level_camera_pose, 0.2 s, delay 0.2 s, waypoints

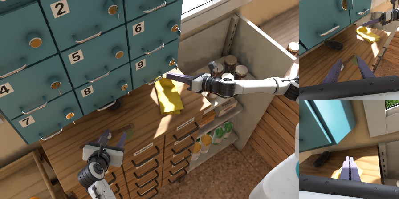R 74 1013 804, -83 29 47, 55 49 67, 2. L -141 985 502, 16 58 80, 98 0 -20, 55. Camera 1074, -1 83 56, 100 1 0
R519753451417529547555549567002 L465746375516558580598500480055

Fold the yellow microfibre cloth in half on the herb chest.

R522756454416533542550576541000 L465746375516557580598501480055
